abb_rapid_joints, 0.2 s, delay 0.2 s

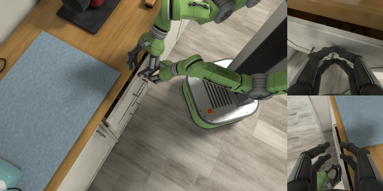R joints -17 -5 86 49 47 -111 113, 612 15 984, 53 36 -77, 56 -83 0, 24, tips 18 -20 146, 18 20 146, -18 20 146, -18 -20 147. L joints -27 -17 39 90 159 75 -111, 552 -42 771, 66 -33 -68, -45 -89 0, 0, tips 18 4 145, 18 -5 146, -18 -5 146, -18 5 146. Torso joints 582. Camera 693 360 1760, -9 -29 -95, -97 26 1
T_ROB_R: MoveAbsJ [-17.1,-4.8,85.9,48.7,47.0,-111.1,113.0], vmax, fine, tool0;
T_ROB_R: g_MoveTo 23.7;
T_ROB_R: Set_thumb [18.4,-19.9,146.5];
T_ROB_R: Set_index [18.4,19.8,146.3];
T_ROB_R: Set_middle [-18.4,20.1,146.3];
T_ROB_R: Set_ring [-18.4,-19.8,146.5];
T_ROB_L: MoveAbsJ [-27.1,-17.2,38.8,89.7,158.8,75.1,-110.7], vmax, fine, tool0;
T_ROB_L: g_MoveTo 0.0;
T_ROB_L: Set_thumb [18.0,4.0,145.5];
T_ROB_L: Set_index [18.4,-5.2,145.9];
T_ROB_L: Set_middle [-18.4,-4.6,145.7];
T_ROB_L: Set_ring [-18.4,4.6,145.7];
Set_torso [581.5];

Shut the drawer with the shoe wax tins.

T_ROB_R: MoveAbsJ [-17.0,-4.8,86.0,48.7,47.0,-111.1,113.0], vmax, fine, tool0;
T_ROB_R: g_MoveTo 24.0;
T_ROB_R: Set_thumb [18.4,-20.0,146.5];
T_ROB_R: Set_index [18.4,20.3,146.2];
T_ROB_R: Set_middle [-18.4,20.5,146.4];
T_ROB_R: Set_ring [-18.4,-20.5,146.9];
T_ROB_L: MoveAbsJ [-28.6,-11.6,37.5,84.6,158.0,73.5,-108.6], vmax, fine, tool0;
T_ROB_L: Set_thumb [18.4,-21.4,129.2];
T_ROB_L: Set_index [18.4,32.2,119.2];
T_ROB_L: Set_middle [-18.4,32.3,119.2];
T_ROB_L: Set_ring [-18.4,-32.3,119.2];
